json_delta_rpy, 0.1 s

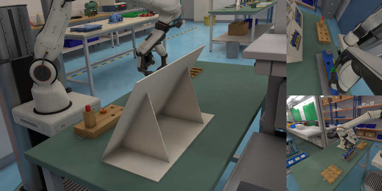R 425 301 97, 11 12 -99, -63 -76 -16, 7, tips 24 45 154, 26 82 156, 9 64 89, -14 61 79, -31 60 72. Base. Camera 1080 -646 465, -57 73 -37, 81 59 -7

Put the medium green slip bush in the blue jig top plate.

{"arm": {"position": {"x": -0.5, "y": 0.5, "z": -1.9}, "rotation": {"roll": 0.3, "pitch": -0.5, "yaw": -0.1}, "grip": 0.00}}
